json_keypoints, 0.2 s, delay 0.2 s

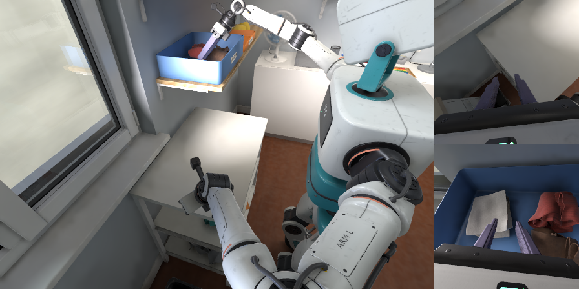R 684 -394 1181, 58 26 -77, 8 -96 -26, 50. L 489 218 917, 45 -27 -85, -52 -85 -1, 44. Base. Camera 254 578 1545, 27 -70 -66, -94 -34 -2
{"right": {"points": [613.8, -424.4, 1273.2, 681.1, -360.2, 1189.8, 686.7, -427.1, 1171.8]}, "left": {"points": [434.4, 250.2, 1018.7, 472.2, 190.4, 916.7, 505.5, 244.7, 917.1]}, "base": [0.0, 0.0, 0.000]}

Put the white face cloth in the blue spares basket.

{"right": {"points": [617.5, -431.3, 1275.7, 684.9, -367.0, 1192.3, 690.4, -434.3, 1174.3]}, "left": {"points": [434.5, 250.3, 1018.6, 472.3, 190.5, 916.6, 505.6, 244.8, 917.0]}}
